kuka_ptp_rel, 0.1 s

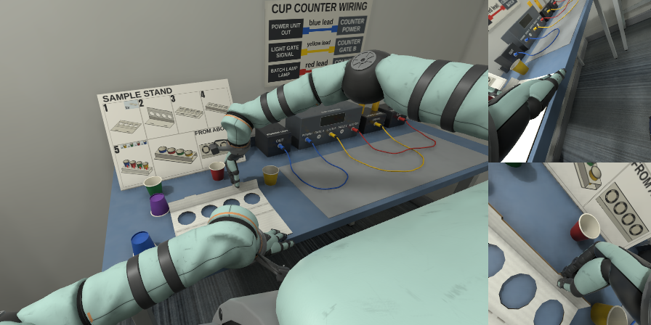R joints 108 18 -115 54 -87 63 -142, 599 5 31, -38 -1 -93, 93 1 -38, 0, tips 13 30 104, 18 39 105, 5 40 104. L joints 47 45 -62 135 59 -85 72, 330 31 -4, -11 -5 -99, -69 72 4, 24, tips 46 -87 62, 22 -120 81, 4 -128 85. Torso joints 212. Base. Camera 53 185 444, 80 -31 -51, -38 -93 -4

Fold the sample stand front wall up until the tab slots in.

R: PTP_REL {A1 1.16, A2 0.83, A3 -1.08, A4 3.63, A5 -2.39, A6 -2.49, A7 5.10}
R: GRIP(0.2)
L: GRIP(9.8)
